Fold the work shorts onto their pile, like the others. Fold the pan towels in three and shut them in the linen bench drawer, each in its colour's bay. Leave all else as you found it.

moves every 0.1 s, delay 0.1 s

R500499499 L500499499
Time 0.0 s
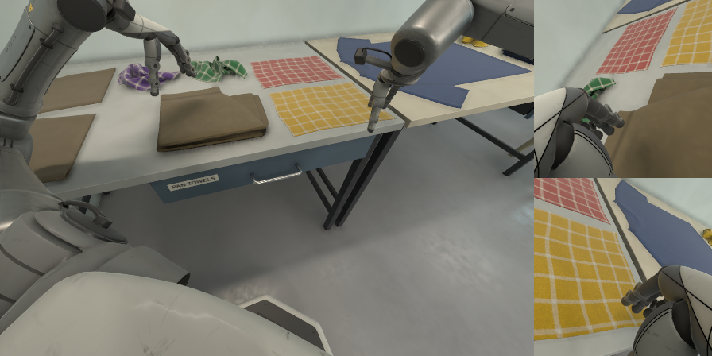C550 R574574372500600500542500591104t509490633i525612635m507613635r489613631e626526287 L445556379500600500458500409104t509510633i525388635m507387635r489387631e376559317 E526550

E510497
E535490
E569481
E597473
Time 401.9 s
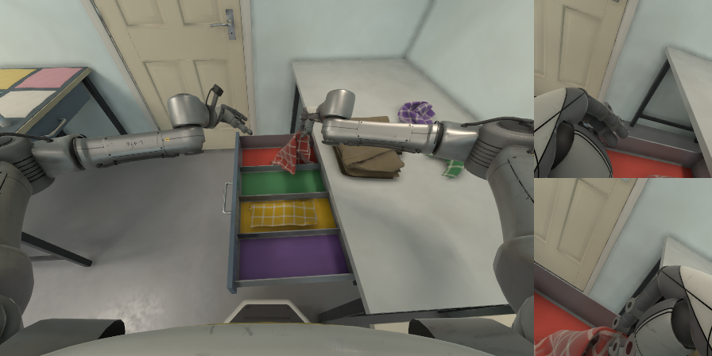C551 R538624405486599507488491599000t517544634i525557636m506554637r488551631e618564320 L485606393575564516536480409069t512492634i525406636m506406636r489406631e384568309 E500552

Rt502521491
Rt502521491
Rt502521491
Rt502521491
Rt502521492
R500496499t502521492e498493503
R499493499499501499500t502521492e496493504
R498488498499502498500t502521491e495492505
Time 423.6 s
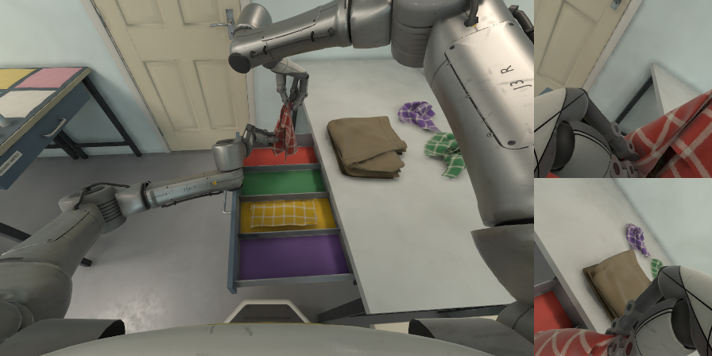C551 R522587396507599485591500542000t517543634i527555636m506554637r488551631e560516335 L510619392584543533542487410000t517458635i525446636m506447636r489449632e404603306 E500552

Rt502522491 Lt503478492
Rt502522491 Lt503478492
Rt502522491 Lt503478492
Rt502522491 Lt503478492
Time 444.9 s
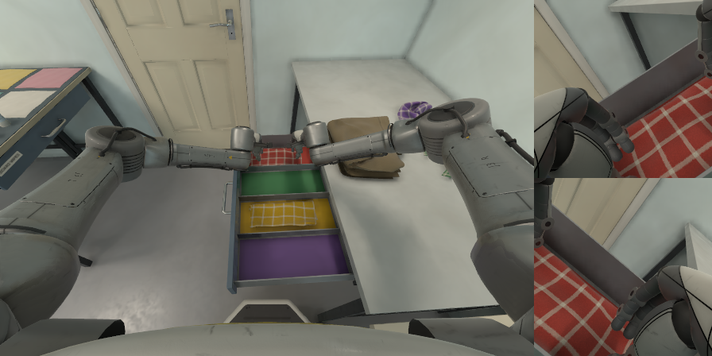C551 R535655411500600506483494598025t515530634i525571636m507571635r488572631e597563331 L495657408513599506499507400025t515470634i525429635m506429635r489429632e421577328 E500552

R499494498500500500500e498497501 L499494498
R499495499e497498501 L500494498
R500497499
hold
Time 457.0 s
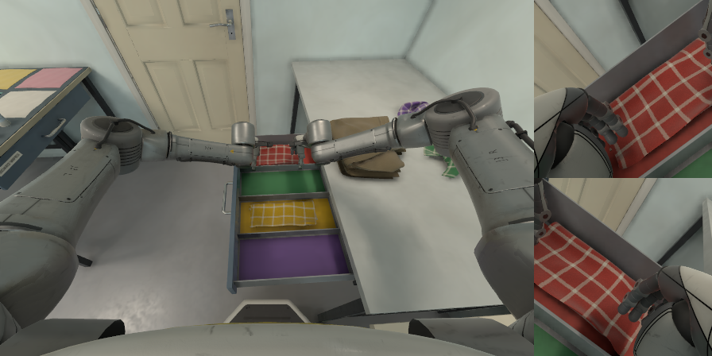C551 R536657404495599491485508598075t511506634i525596635m507597636r488597631e598558332 L491658401505600491501491400075t511495634i525404636m507403635r489404632e421572329 E500552

hold
hold
R500494498501500500500t501504500i500495501m500497500r500496500 L500493499501500500500t500498500i500503500m500503500r500503500e502495502
R501487498502500500500t501507500i500491500m500493499r500493500 L499487498502500500500t501494500i500507500m500507500r500506500
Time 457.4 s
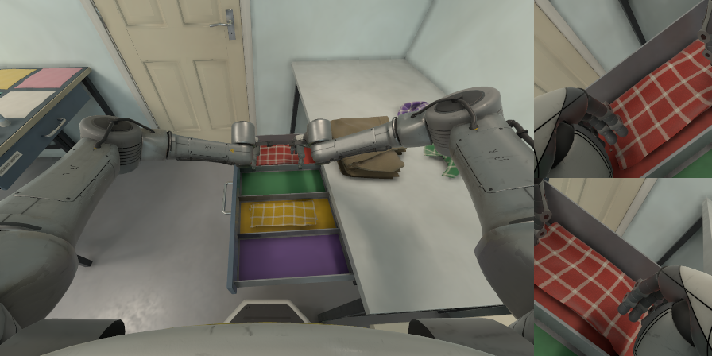C551 R536656404495599491485508599074t511506634i525595635m507596636r488596631e599557331 L491657401505600492501492400074t511494634i525404635m507404635r489404632e421571329 E500552

R501480498503501500500t502510500i500489500m500490500r500490500e503487500 L498480497503500500500t501491500i500510500m500510500r500509500
R500475497504501500500t502510500i500489500m500489500r500490500e506487499 L497475496504500500500t502489500i500510500m500511500r500510500
R499470496504500499500t502510500i500495500m500489500r500490500e508487498 L497470495504500500500t502490500i500510500m500511500r500511500
R498468494505500499500t500503500i500495500m500495500r500495500e508483497 L496468493505499500500t501492500i500505500m500505500r500505500
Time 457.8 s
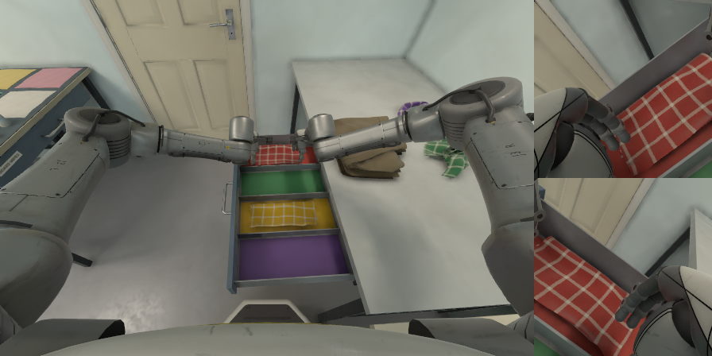C551 R536646403495600497486503599048t513518634i525582635m507583635r488584631e603551330 L490646400505600497501497400049t513483634i525417636m507417636r489416632e416565329 E500552

R498466493505500500500t500502500m500496500r500496500 L496466492505499501500t500497500i500504500m500504500r500504500
R498467491505500500500t500498500i499500500m499500500 L495467491505500501500t500498500
R499469491505501500500t500505500i499498500m500498500 L494469490505500501500t500497499i500504499m500503499
R498470492505501500500t500501500i500499500 L493469490505500500500t500499500i500501500m500501500e488485498
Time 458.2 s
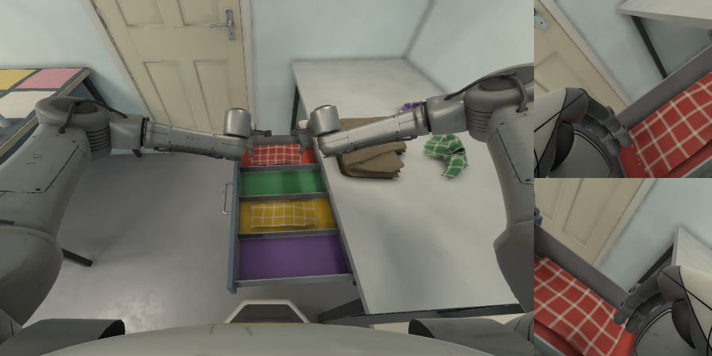C551 R535634401496600504486495599045t513519634i525581635m506580635r488580631e607546329 L488635397504600505501505400042t514479634i525420636m507421635r489420632e411561328 E500552

R497472490505501500500i500499500m500499500 L493471489505500500500e488485497
R497473489505501499500t500508499i500495500m500497500 L492472489505500501500m500499500e489485497
R497474487504501499500t500501500i500499500m499500500 L490472488504501501500
R497476485504501500500i500501500m500501500e505488496 L489474485504501501500
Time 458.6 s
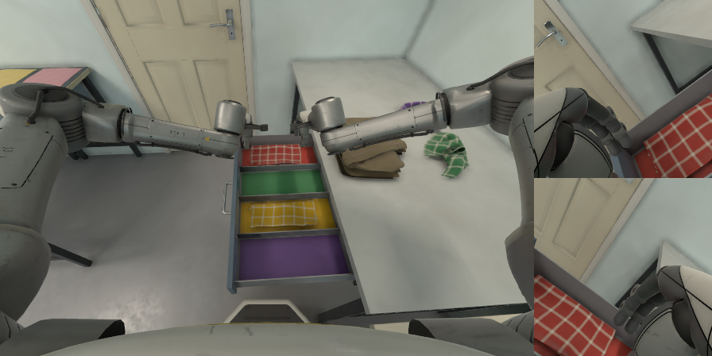C551 R534621396496599513488487598036t514525634i525577635m506578635r488580631e612539326 L485621393503599513501513401041t514478634i525421636m507421635r489420632e403552326 E500552

R494474484505501500500 L488474483504501501500
R493475481505502499500 L487475481504501501500
R493476479504502499500 L486476479504501501500
R493477478504501499500 L485478478505501501500
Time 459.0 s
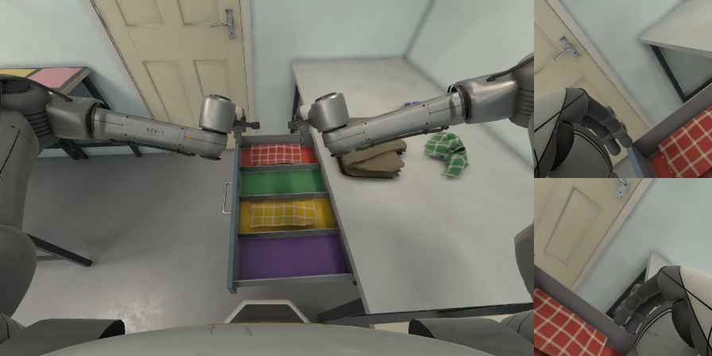C551 R532611390497598519490480598041t514523634i525579635m506580635r488580631e614535324 L480611386502598519500519402041t514478634i525421636m507421635r489420632e397548322 E500552

R492479479504501499500e500489499 L486480478504500501500
R492483481503501499500e497491501 L487483480503500501500
R494488486502501500500e497494501 L489488484502501501500
R496493490502501500500 L492493489501501501500
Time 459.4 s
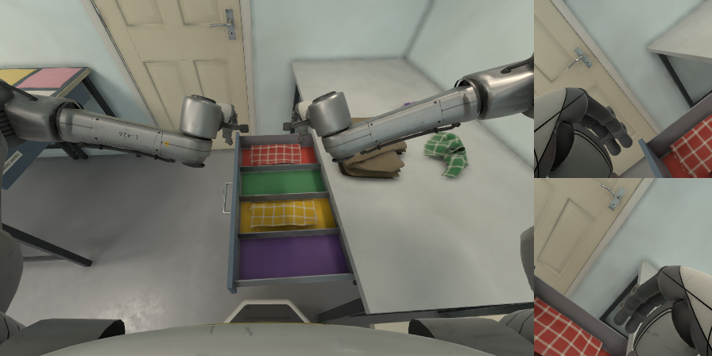C551 R530603382498597525491475596041t514522634i525579635m506580635r488580631e614531324 L474604378501597526499526403041t514478634i525421636m507421635r489420632e389544317 E500552

R499497494 L496496494
R500498498
hold
R500499499
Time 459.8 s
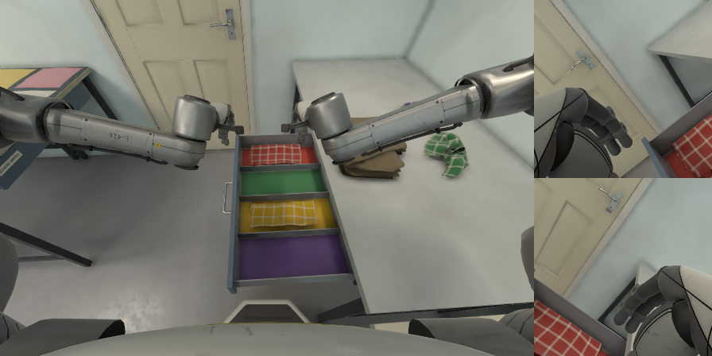C551 R529602381498596526492474596041t514522634i525579635m506580635r488580631e614530324 L473602376500597526498526403041t514478634i525421636m507421635r489420632e387543315 E500552

hold
hold
B500502498
B499509492
B497518484
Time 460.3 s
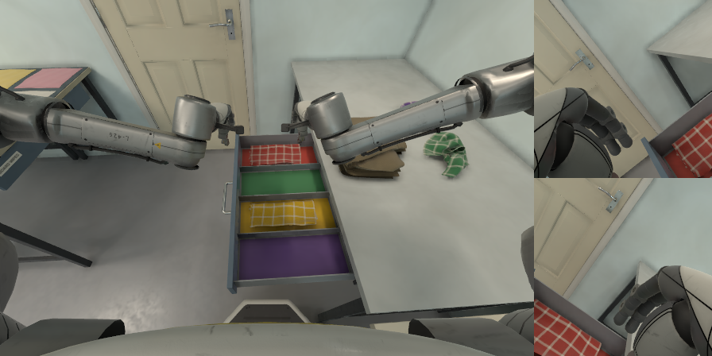C551 R529602381498596526492474596041t514522634i525579635m506580635r488580631e614530324 L473602376500597526498526403041t514478634i525421636m507421635r489420632e386543315 E500552

B496527475
B496536467
B495545460
B494552453
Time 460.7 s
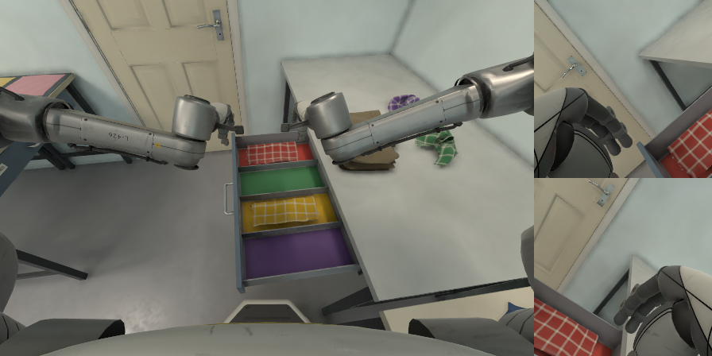C551 R529602381498596526492474596041t514522634i525579635m506580635r488580631e614530326 L472602376500597526498526403041t514478634i525421636m507421635r489420632e387543314 E500552

B494558447
B494563443
B494567440
B494569438
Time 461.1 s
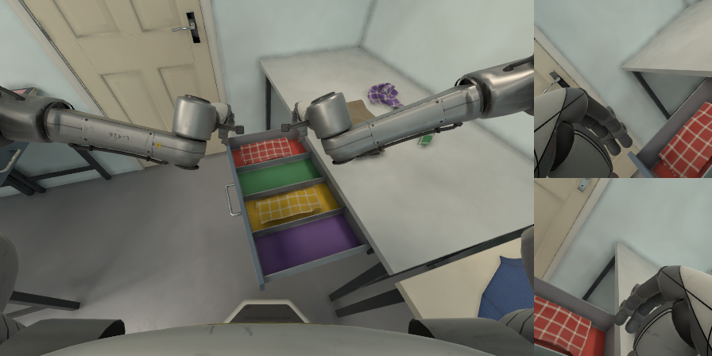C551 R529602381498596526492474596041t514522634i525579635m506580635r488580631e615530327 L473602376500597526498526403041t514478634i525421636m507421635r489420632e388543313 E500552

B494570437
B494569437
B494566439
B494563443
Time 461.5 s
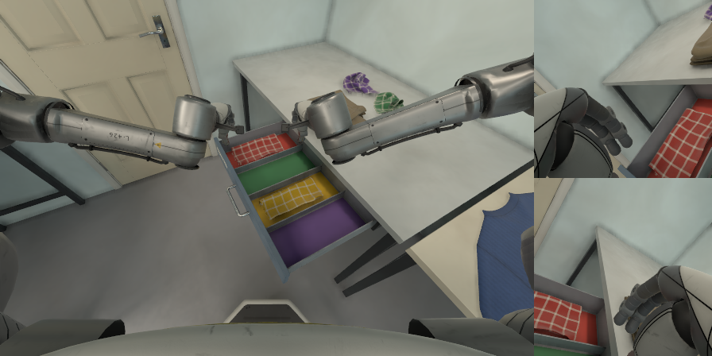C551 R529602381498596526492474596041t514522634i525579635m506580635r488580631e614530324 L473602376500597526498526403041t514478634i525421636m507421635r489420632e387543316 E500552

B494559447
B494553452
B495546458
B496538466
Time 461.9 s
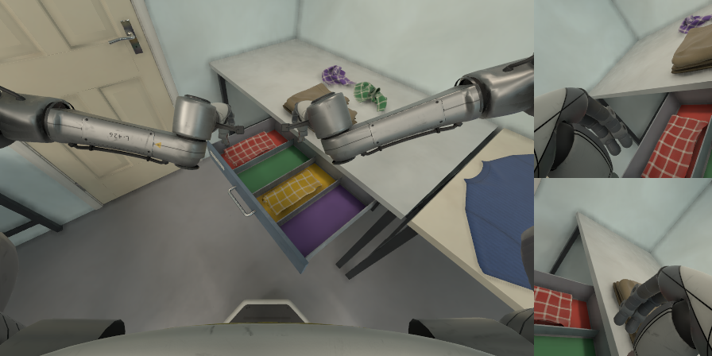C551 R529602381498596526492474596041t514522634i525579635m506580635r488580631e615530326 L473602376500597526498526403041t514478634i525421636m507421635r489420632e388543314 E500552

B496529474
B497520482
B499510490
B501505495
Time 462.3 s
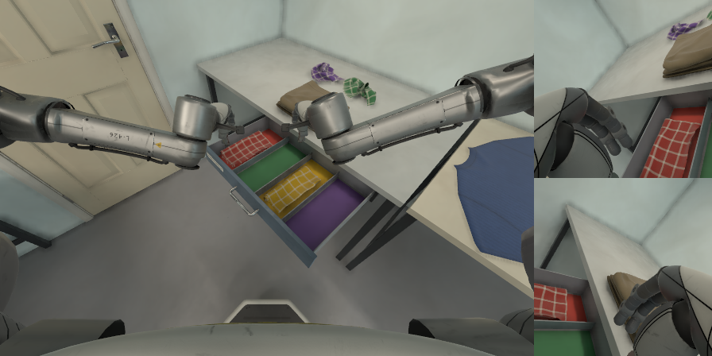C551 R529602381498596526492474596041t514522634i525579635m506580635r488580631e615530324 L473602376500597526498526403041t514478634i525421636m507421635r489420632e388543315 E500552

B503508492
B505515484
L497500499 B508523475
B512531467
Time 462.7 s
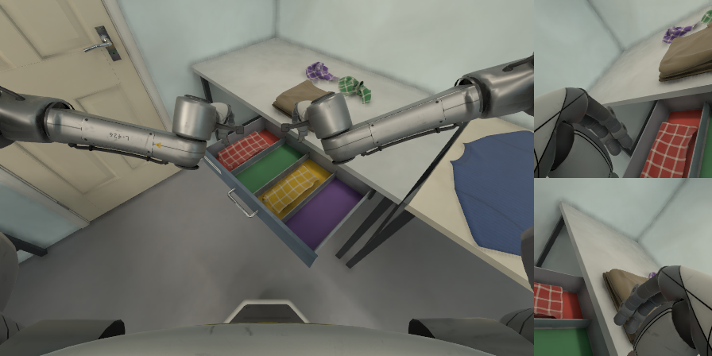C551 R529602381498596526492474596041t514522634i525579635m506580635r488580631e613530324 L472602376500597526498526403041t514478634i525421636m507421635r489420632e386543314 E500552

B515539460
B517545453
B520550447
B522554442
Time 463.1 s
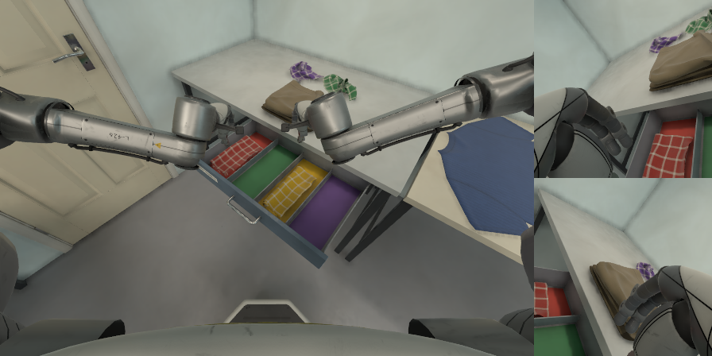C551 R529602381498596526492474596041t514522634i525579635m506580635r488580631e614530325 L473602376500597526498526403041t514478634i525421636m507421635r489420632e387543312 E500552

B524559437
B525562433
B527565431
B528566430
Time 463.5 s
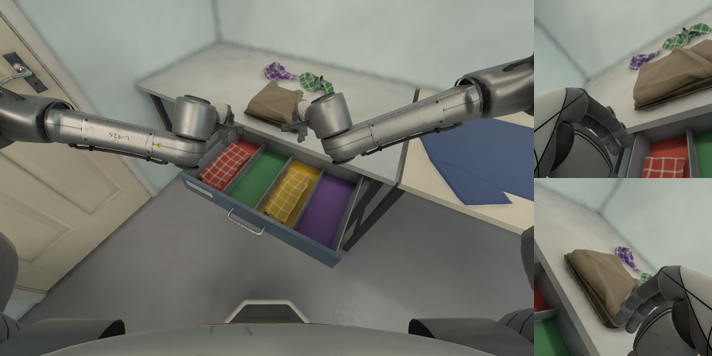C551 R529602381498596526492474596041t514522634i525579635m506580635r488580631e615530326 L473602376500597526498526403041t514478634i525421636m507421635r489420632e388543311 E500552

B528566429
B527565430
B526564432
L501498498501500500500 B525562434
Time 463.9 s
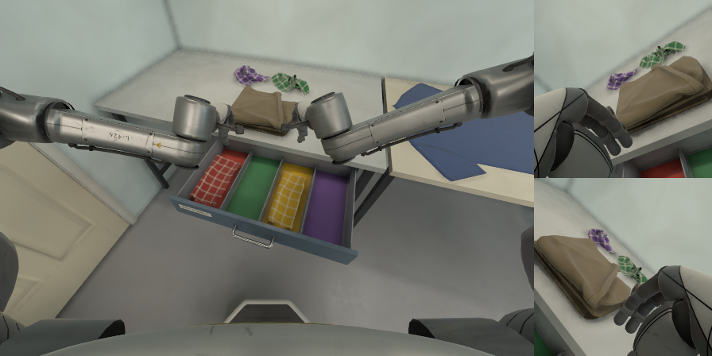C551 R529602381498596526492474596041t514522634i525579635m506580635r488580631e615530325 L473602376500597526498526403041t514478634i525421636m507421635r489420632e388543311 E500552

B524558438
B522554443
B519549449
L502499499 B517543454
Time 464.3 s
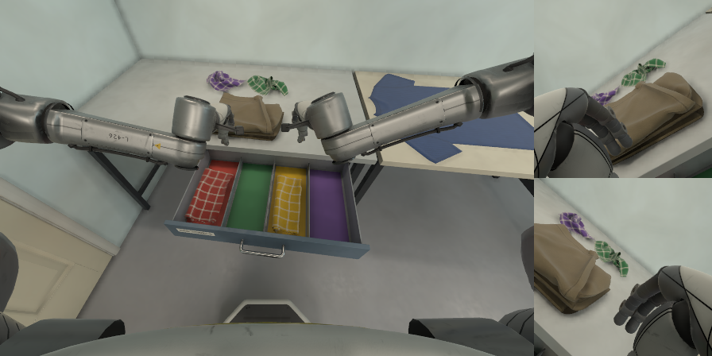C551 R529602381498596526492474596041t514522634i525579635m506580635r488580631e615530325 L473602376500596526498526404041t514478634i525421636m507421635r489420632e388543312 E500552

B514536461
B511529469
B508522477
B505514485
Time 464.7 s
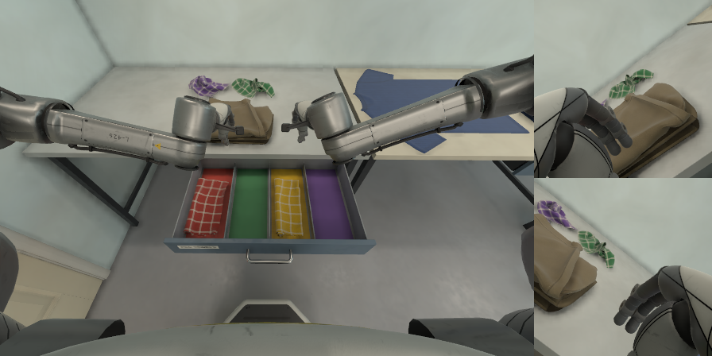C551 R529602381498596526492474596041t514522634i525579635m506580635r488580631e615530324 L473602376500596526498526404041t514478634i525421636m507421635r489420632e387543313 E500552

B502507493
B500505496
B498510494
B496518488
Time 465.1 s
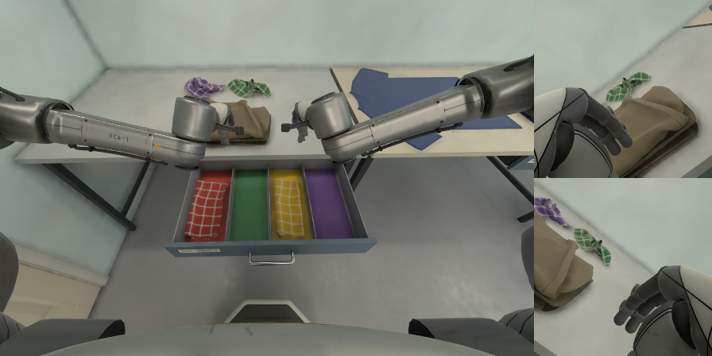C551 R529602381498596526492474596041t514522634i525579635m506580635r488580631e614530324 L473602376500596526498526404041t514478634i525421636m507421635r489420632e386543315 E500552

B494526483
B493533478
B492540474
B491547469
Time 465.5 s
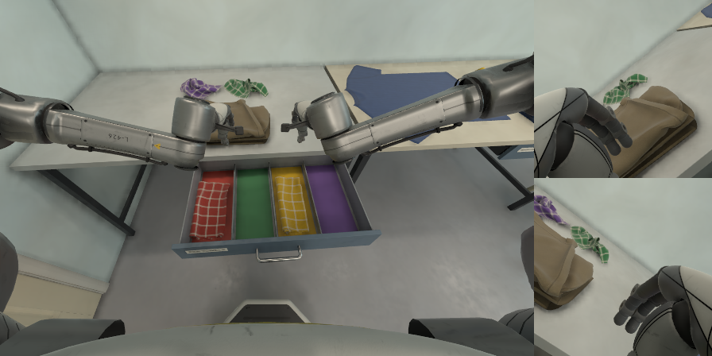C551 R529602381498596526492474596041t514522634i525579635m506580635r488580631e615530325 L472602376500596526498526404041t514478634i525421636m507421635r489420632e387543314 E500552

B489553465
B489558462
B488563459
B488566456
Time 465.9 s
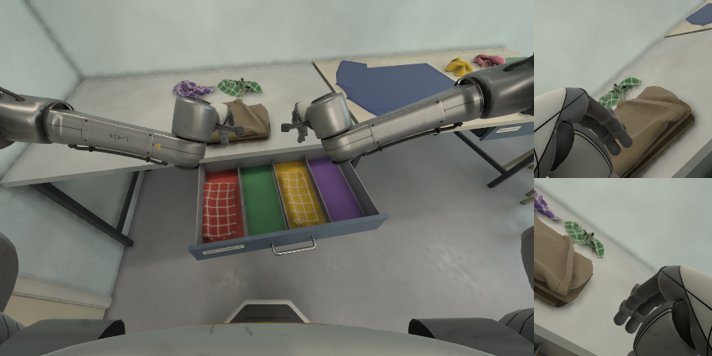C551 R529602381498596526492474596041t514522634i525579635m506580635r488580631e613530324 L472602376500596527498526404041t514478634i525421636m507421635r489420632e386543315 E500552

B487568455
B487571454
B487572453
B487570454
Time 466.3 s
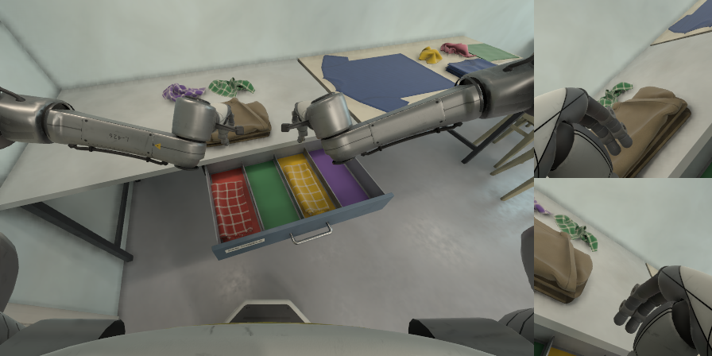C551 R529602381498596526492474596041t514522634i525579635m506580635r488580631e614530324 L473602376500596526498526404041t514478634i525421636m507421635r489420632e386543315 E500552

B487569455
B488568456
B488564458
B489560460
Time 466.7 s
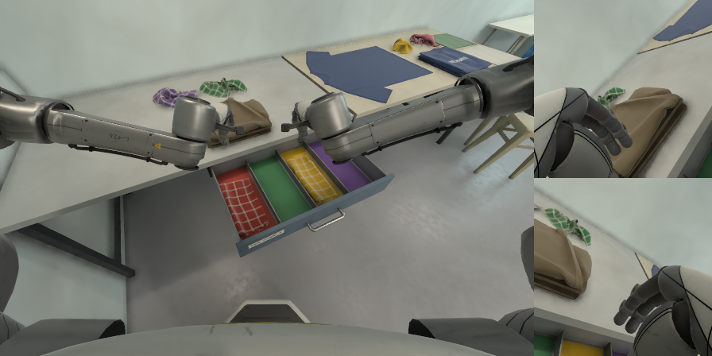C551 R529602381498596526492474596041t514522634i525579635m506580635r488580631e616530327 L473602376500596526498526404041t514478634i525421636m507421635r489420632e389543314 E500552

B490555463
B490550467
B491544471
B493537476
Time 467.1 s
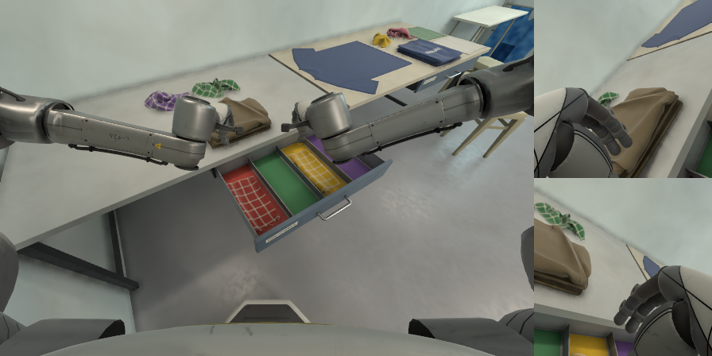C551 R529602381498596526492474596041t514522634i525579635m506580635r488580631e614530324 L473602376500596526498526404041t514478634i525421636m507421635r489420632e387543315 E500552

B494530481
B495522485
B497514490
hold
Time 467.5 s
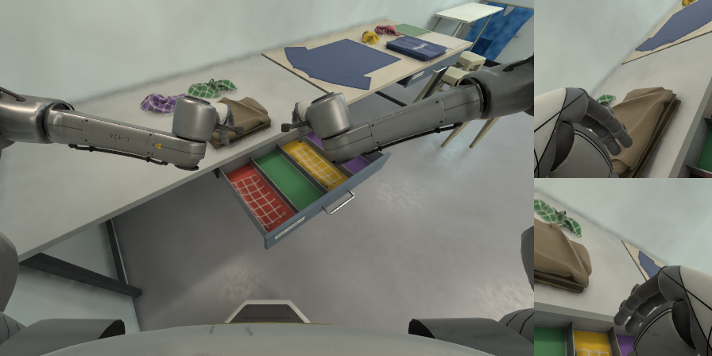C551 R529602381498596526492474596041t514522634i525579635m506580635r488580631e615530324 L473602376501596526498526404041t514478634i525421636m507421635r489420632e388543315 E500552

B503504499
B509507500
B517513500
B524519501
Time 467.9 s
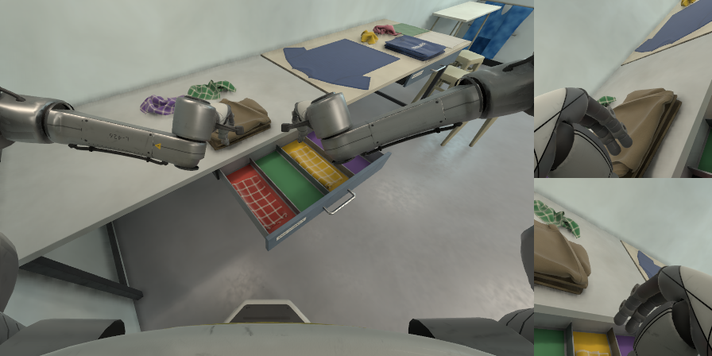C551 R529602381498596527492473596041t514522634i525579635m506580635r488580631e613530324 L472602377500596527498527404041t514478634i525421636m507421635r489420632e386543315 E500552

B530525500
B536530500
B542534500
B546537500
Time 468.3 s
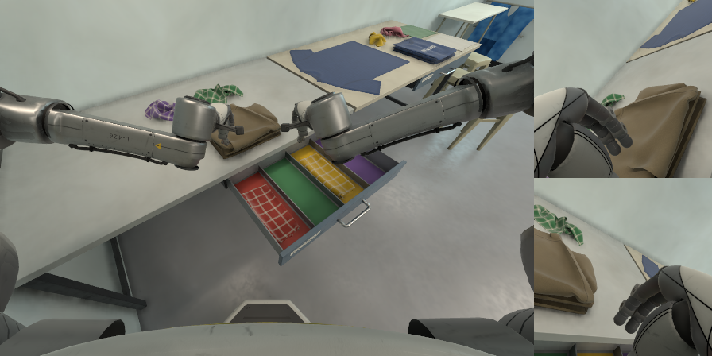C551 R529602381498596526492474596041t514522634i525579635m506580635r488580631e615530322 L472602376500596527498527404041t514478634i525421636m507421635r489420632e388543313 E500552

B549540500
B552542501
B553543501
B553543500
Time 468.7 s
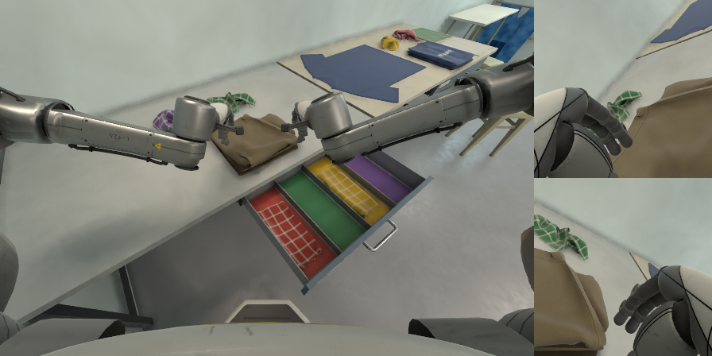C551 R529602381498596526492474596041t514522634i525579635m506580635r488580631e616530321 L473602376500596526498526404041t514478634i525421636m507421635r489420632e389543312 E500552

B553543500
B551541500
B547539500
B544536500
